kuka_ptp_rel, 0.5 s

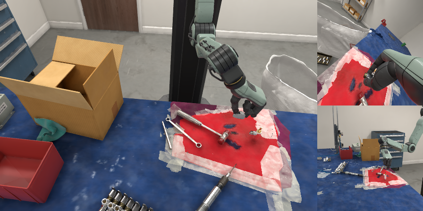R joints -6 21 92 37 -102 -73, 580 180 99, 5 0 -100, 0 100 0, 7, tips 22 37 149, 21 72 150, 8 54 76, -14 52 67. Torso joints 709. Camera 1124 -67 681, -68 -8 -73, -12 99 0

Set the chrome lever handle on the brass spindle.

PTP_REL {A1 -2.42, A2 -6.96, A3 12.41, A4 -3.93, A5 9.35, A6 -5.51}
GRIP(0.5)
SET_thumb({thumb_x 0.1, thumb_y -0.9, thumb_z 0.2})
SET_index({index_x 0.3, index_y 0.4, index_z -0.8})
